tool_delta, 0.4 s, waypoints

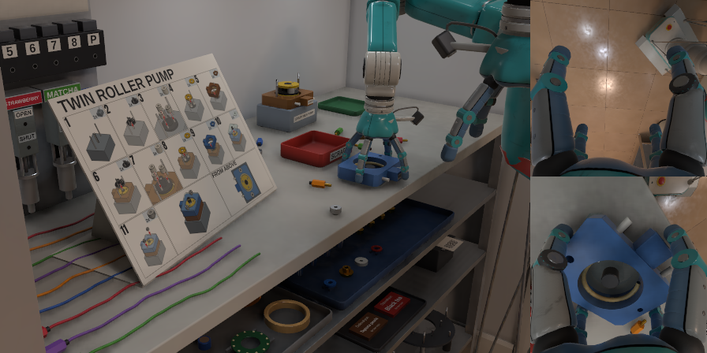R 237 461 1200, 0 100 0, -58 1 -81, 126, tips 0 -70 124, 70 0 123, 0 70 124, -70 0 123. L 274 218 630, 0 100 0, -19 0 98, 126, tips 0 73 123, 73 0 123, 0 -73 123, -73 0 123. Base. Camera 484, 0 37 93, 100 -1 0

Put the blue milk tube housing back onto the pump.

R500500500500500500479t500516503i476500503m500475503r524500503 L500500500 B500500500
